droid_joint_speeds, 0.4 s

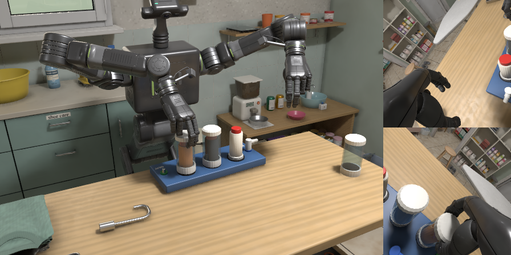R joints 130 37 -116 110 -100 59 -113, 517 -112 139, 0 0 -100, 98 18 0, 49, tips 14 14 124, 23 78 125, 5 78 126, -10 43 56, -22 42 51. L joints 136 51 -118 93 110 -57 8, 550 238 213, 0 0 -100, -87 50 0, 60, tips 15 -10 124, 23 -84 126, 6 -84 125, -10 -40 66, -21 -39 60. Torso joints 230. Camera 1400 -473 576, -85 37 -39, 41 91 -3

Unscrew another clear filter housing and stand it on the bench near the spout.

[-0.19, 0.21, 0.17, -0.15, 0.48, -0.33, -1.41, 0.64, 0.000, 0.000, 0.000, 0.000, 0.000, 0.000, 0.000, 0.000, 0.000, 0.000, 0.000, 0.000, 0.000, 0.000, 0.000, 0.00, 0.00, 0.00, 0.00, 0.00, 0.00, 0.00, 0.38, 0.000, 0.000, 0.000, 0.000, 0.000, 0.000, 0.000, 0.000, 0.000, 0.000, 0.000, 0.000, 0.000, 0.000, 0.000, 0.001]
